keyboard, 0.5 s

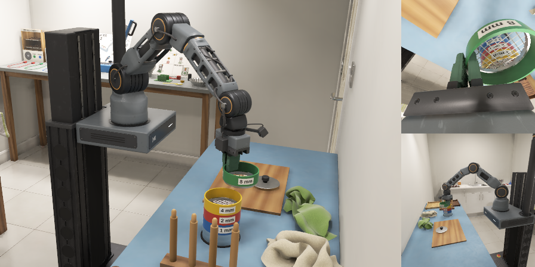R 106 486 1112, 0 100 1, 57 0 -82, 6. Base. Camera 656, 1 33 94, 100 -4 0

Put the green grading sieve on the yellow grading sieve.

> a46 r4 s62 x6
